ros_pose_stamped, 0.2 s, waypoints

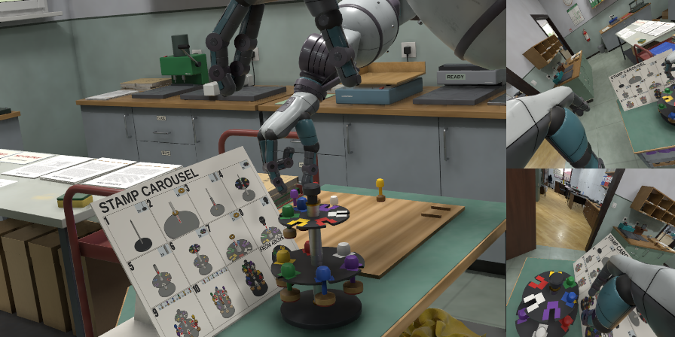R 670 174 230, -12 13 -98, 73 68 0, 16, tips 21 32 153, 23 84 155, 9 54 90. L 511 606 488, 0 0 -100, -100 0 0, 119, tips 21 14 152, 30 -130 154, 6 -130 154. Base. Camera 241 1377 590, 38 -89 -25, -93 -37 -10
right_pose: {position: {x: 0.6704, y: 0.1742, z: 0.2303}, orientation: {x: -0.396, y: -0.914, z: -0.035, w: 0.080}}
right_gripper: {position: 0.0164}
right_thumb: {thumb_x: 0.0210, thumb_y: 0.0319, thumb_z: 0.1530}
right_index: {index_x: 0.0228, index_y: 0.0837, index_z: 0.1549}
right_middle: {middle_x: 0.0088, middle_y: 0.0538, middle_z: 0.0897}
left_pose: {position: {x: 0.5111, y: 0.6064, z: 0.4879}, orientation: {x: 0.707, y: -0.707, z: 0.000, w: 0.002}}
left_gripper: {position: 0.1190}
left_thumb: {thumb_x: 0.0214, thumb_y: 0.0135, thumb_z: 0.1519}
left_index: {index_x: 0.0299, index_y: -0.1296, index_z: 0.1536}
left_middle: {middle_x: 0.0058, middle_y: -0.1301, middle_z: 0.1545}
base: {forward: 0.0000, left: 0.0000, turn_left: 0.000}

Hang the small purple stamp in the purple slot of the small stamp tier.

right_pose: {position: {x: 0.6961, y: 0.1091, z: 0.2303}, orientation: {x: -0.436, y: -0.896, z: -0.038, w: 0.079}}
right_gripper: {position: 0.0163}
right_thumb: {thumb_x: 0.0212, thumb_y: 0.0315, thumb_z: 0.1531}
right_index: {index_x: 0.0229, index_y: 0.0838, index_z: 0.1549}
right_middle: {middle_x: 0.0088, middle_y: 0.0545, middle_z: 0.0915}
left_pose: {position: {x: 0.5107, y: 0.6043, z: 0.4893}, orientation: {x: 0.707, y: -0.707, z: 0.000, w: 0.000}}
base: {forward: -0.0002, left: -0.0003, turn_left: -0.001}
